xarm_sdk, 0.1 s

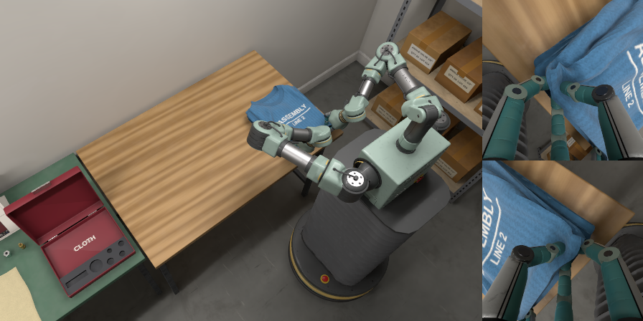R 406 -99 881, 44 1 -90, -90 -2 -44, 12, tips 0 -4 143, 11 16 148, -14 13 148. L 400 100 881, 44 1 -90, 90 2 44, 13, tips 0 4 143, 15 -13 149, -11 -16 148. Base. Camera -206 917 2445, 39 -32 -87, -60 -80 2
right.set_servo_cartesian([406.1, -99.3, 880.8, -153.9, 0.0, -88.5])
right.set_gripper_position(72)
right.move_thumb(0.0, -3.9, 143.1)
right.move_index(10.7, 15.8, 147.6)
right.move_middle(-14.1, 12.9, 148.4)
left.set_servo_cartesian([399.9, 99.8, 881.3, 153.8, -0.1, 91.1])
left.set_gripper_position(77)
left.move_thumb(0.0, 4.5, 143.1)
left.move_index(14.8, -12.9, 148.6)
left.move_middle(-10.5, -16.1, 148.1)
base.move(0.0, 0.0, 0.0)

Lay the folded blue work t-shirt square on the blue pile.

right.set_servo_cartesian([406.1, -99.4, 880.5, -153.9, -0.1, -88.5])
right.set_gripper_position(0)
right.move_thumb(0.0, -7.6, 141.1)
right.move_index(15.2, 7.7, 146.6)
right.move_middle(-14.7, 7.7, 146.5)
left.set_servo_cartesian([399.6, 99.9, 880.7, 153.8, -0.1, 91.2])
left.set_gripper_position(0)
left.move_thumb(0.0, 7.4, 140.8)
left.move_index(12.2, -2.1, 143.6)
left.move_middle(-13.6, -4.4, 144.5)
